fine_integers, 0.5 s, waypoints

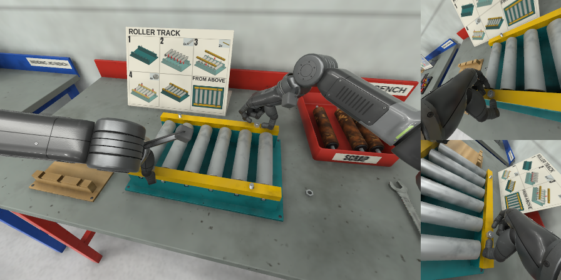R 636 -16 70, 1 0 -100, 37 93 1, 17, tips 16 25 106, 17 70 108, 6 43 74, -10 41 66, -21 39 60. L 417 237 69, 0 0 -100, -85 -53 0, 17, tips 17 -24 107, 17 -70 107, 7 -44 74, -9 -41 66, -21 -39 60. Base. Camera 157 19 467, 69 16 -70, 20 -98 -3
63616,-1565,6983,5912,30806,66,1690,1638,2462,10610,1690,6957,10780,602,4347,7392,-1004,4057,6575,-2111,3877,5987,41739,23749,6928,27489,-15137,25,1735,1693,-2418,10694,1709,-6953,10722,652,-4354,7401,-948,-4050,6562,-2126,-3881,5956,0,0,0

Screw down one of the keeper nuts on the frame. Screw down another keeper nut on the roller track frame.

63656,-1761,6983,5924,30808,58,925,1738,2962,10610,1790,6457,10780,603,4334,7389,-1006,4062,6574,-2089,3870,5991,41723,23704,6958,27403,-15300,6,1029,1693,-2918,10594,1708,-6509,10820,654,-4360,7385,-948,-4050,6513,-2071,-3884,5886,5,-6,-8
